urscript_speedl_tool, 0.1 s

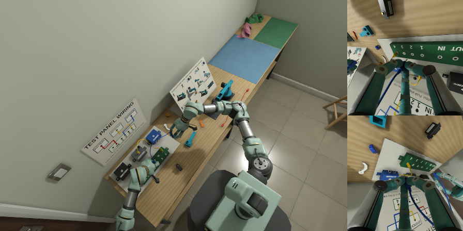R -102 1070 514, -49 84 -25, -51 -50 -70, 8, tips 0 -9 146, 8 7 147, -16 6 152. L -238 1108 340, 15 85 51, -28 53 -80, 8, tips 0 8 146, 13 -7 150, -12 -6 150. Base. Camera 2069, -9 85 52, 99 10 0

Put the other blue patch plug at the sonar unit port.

speedl(in_tool([-0.107, -0.046, 0.053, -0.09, -0.14, -0.15]), a=5) # right
rq_move(255) # right
set_thumb([0.000, 0.000, 0.000]) # right
set_index([0.000, 0.000, 0.000]) # right
set_middle([0.000, 0.000, 0.000]) # right
speedl(in_tool([-0.072, -0.022, 0.111, 0.02, -0.04, -0.02]), a=5) # left
rq_move(254) # left
set_thumb([0.000, 0.000, 0.000]) # left
set_index([0.000, 0.000, 0.000]) # left
set_middle([0.000, 0.000, 0.000]) # left
set_base([0.000, 0.000, 0.00])
